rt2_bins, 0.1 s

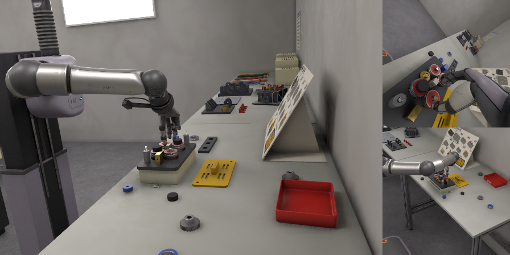R 526 -154 114, -1 0 -100, 3 100 0, 47, tips 12 9 104, 20 69 105, 5 69 105, -8 34 55. Base. Camera 845 -1004 380, -27 93 -25, 96 26 -8

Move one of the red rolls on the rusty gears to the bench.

0 128 128 128 128 128 128 108 128 128 128 128 128 128 128 128 128 128 128 128 128 128 128
